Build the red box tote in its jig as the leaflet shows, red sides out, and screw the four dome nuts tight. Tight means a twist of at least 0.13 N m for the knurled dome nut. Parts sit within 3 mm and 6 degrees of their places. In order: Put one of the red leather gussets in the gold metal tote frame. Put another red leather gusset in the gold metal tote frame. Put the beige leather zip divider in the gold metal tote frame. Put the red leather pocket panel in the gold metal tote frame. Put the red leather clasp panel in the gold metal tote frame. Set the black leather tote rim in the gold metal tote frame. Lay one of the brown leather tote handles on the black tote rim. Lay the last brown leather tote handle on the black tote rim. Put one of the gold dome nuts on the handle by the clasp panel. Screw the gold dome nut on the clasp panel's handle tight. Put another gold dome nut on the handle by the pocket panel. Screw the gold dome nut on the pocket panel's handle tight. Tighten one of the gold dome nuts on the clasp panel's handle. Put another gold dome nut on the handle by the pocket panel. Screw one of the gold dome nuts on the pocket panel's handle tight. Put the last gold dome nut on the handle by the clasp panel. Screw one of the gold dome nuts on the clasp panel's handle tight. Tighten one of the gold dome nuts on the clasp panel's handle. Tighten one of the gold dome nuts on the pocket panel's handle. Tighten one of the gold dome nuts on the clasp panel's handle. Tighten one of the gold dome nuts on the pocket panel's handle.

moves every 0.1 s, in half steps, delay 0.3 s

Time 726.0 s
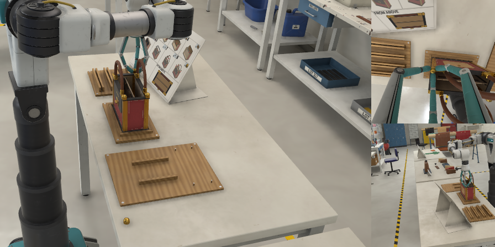C531 R467687643500600503481503402014t500486699i512507699m490506698e498605561

R498498500500416500500t500496500i503502500m497502500
R498500500500382500500t500497500i503502500m496502500
R498500500500366498500m496502500
R496498500500362498500t500499500m497501500
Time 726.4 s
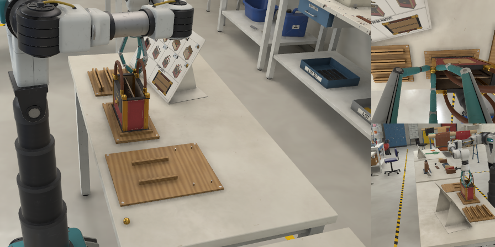C531 R467687643500600503477503403018t500483699i514508699m488507698e498605561

R496498500500368498500t500502500i498499500m501499501
R496498500500404500500t500504500i496498500
R498498500500446500500m503498501
R498498500t500504500i496498500m504498500
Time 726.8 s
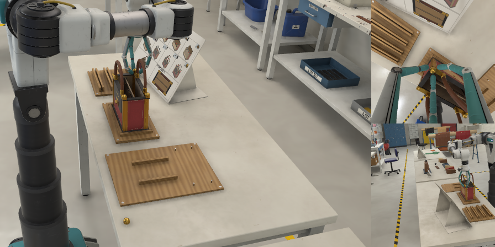C531 R466688645498600502544503410026t500480699i517510699m484510699e498605561

R498498500500502500500t500500501i500501500m501500500
R496498500500542500500t500504499i495497498m506497498
R496498500500586500500t500508497i489494496m510494496
R498498500500618500500t500506498i492496498m507496498
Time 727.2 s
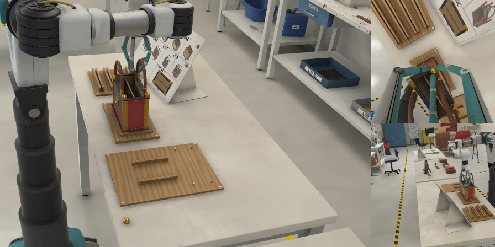C531 R465687646498600502577503436018t500485699i514508699m487508700e498604561

R498498500500632500500i492497498m505496498
R498498500500636500500t500506498i490496497m507495497
R496498500500630500500t500507497i489496496m508494496
R496498500500596500500t500509497i487495496m510493496
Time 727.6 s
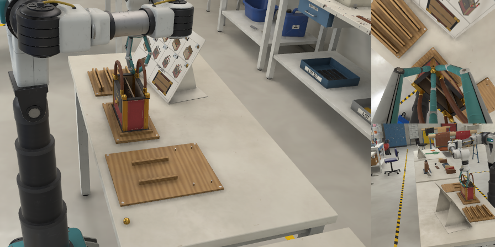C531 R466687645498600502550503413014t500486699i513506699m490507699e498604561

Rt500510497i486495495m511492495
Ri486494495
Rm512491495
Rt500511497
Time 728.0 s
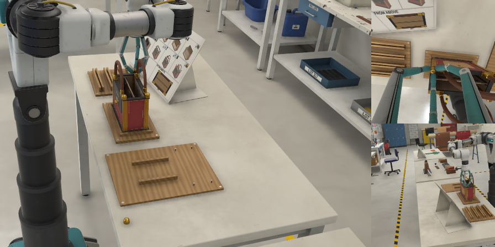C531 R467687643500600503481503402013t500486698i512506699m490507698e498605561

hold
Rt500506499i493497498m506496498
Rt500500499i499500500m500501500
R498498500500502500500t500499500i501500500m499501500
R498498500t500498500i501501500m498501500
R498498500500480500500t500498500i501501500m498501500
R498498500500436500500t500497500i502502500m498501500
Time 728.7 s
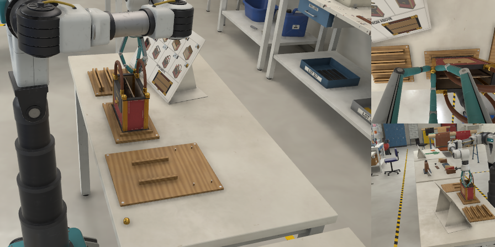C531 R467687643500600503473503404015t500485699i512506699m489507699e498605561

R498498500500396500500i502502500m498501500
R498498500500372500500i503502500m497502500
R498498500500364500500t500499500i503502500m496502500
R498498500500362498500t500499500
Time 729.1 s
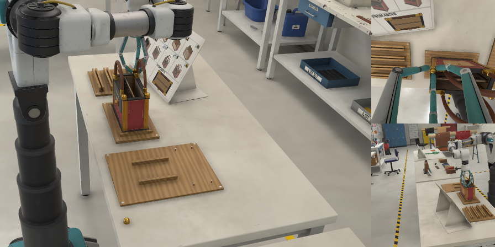C531 R466687644499600503490503401020t500482699i514508699m487508699e498605561

R498500500500384498500t500504500i496498500m503498500
R496500500500426500500i496498500m503498500
Ri496498500
Rt500503500i497498500m503498500
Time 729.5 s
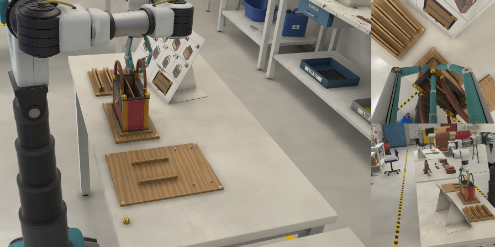C531 R465687645498600502560503420026t500481699i517510699m483510699e498604561

R498498500500522500500i500499500m503498501
R498498500500564500500t500501500i498499499m500499500
R498498500500602500500t500504498i493496497m504497498
R498498500500626500500i492496497
